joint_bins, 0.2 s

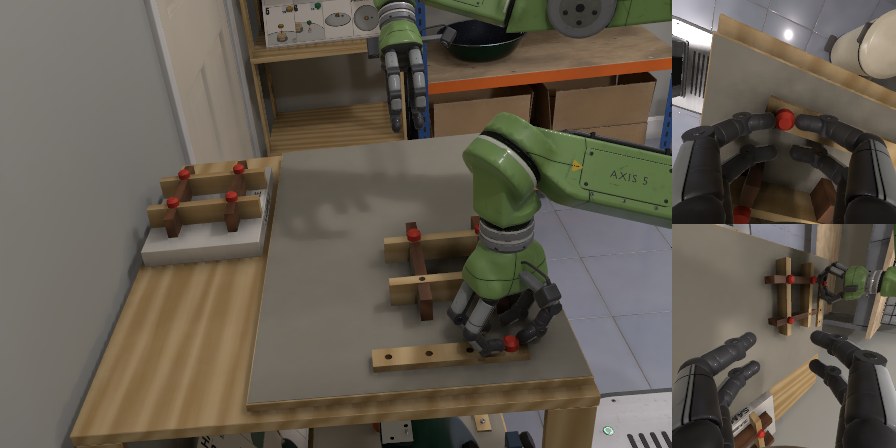R joints 23 -6 77 35 118 -161 -24, 501 -200 183, 0 71 -71, 0 71 71, 57, tips 18 -37 146, 18 37 146, -18 37 147, -18 -37 147. L joints -7 -25 54 77 51 -135 -102, 426 154 23, 0 0 -100, 94 34 0, 17, tips 18 17 130, 18 -16 130, -18 -14 130, -18 14 130. Torso joints 677. Base. Camera 575 781 606, 5 -85 -53, -99 1 -11

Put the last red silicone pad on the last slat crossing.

128 128 128 128 128 128 128 117 128 128 128 128 128 128 128 128 128 128 128 128 128 128 128 128 128 128 128 2 128 127 128 128 129 128 128 130 128 128 126 128 128 128 128 128
